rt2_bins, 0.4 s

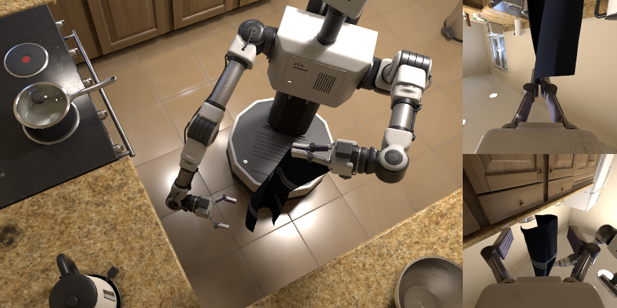R 613 -129 731, -3 100 5, -100 -3 0, 92. L 604 -16 1359, 3 -97 -26, 100 3 0, 2. Camera 1111 -108 2317, -42 -6 -91, -29 95 8

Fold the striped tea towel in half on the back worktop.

0 128 128 128 128 128 128 11 128 128 128 128 128 128 255
